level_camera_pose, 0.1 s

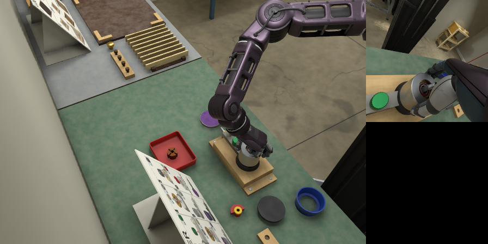R 200 761 509, 0 100 0, 97 0 -24, 62, tips 13 3 105, 20 78 106, 5 77 105, -8 34 55, -18 33 49. Base. Camera 861, 0 78 63, 100 0 0
R550690377500600500597500476062t500500500i500500500m500500500r500500500l500500500 B500500500

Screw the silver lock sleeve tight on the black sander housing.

R550690377500600500596500473041t501520498i499488499m500489499r499500498l501500498
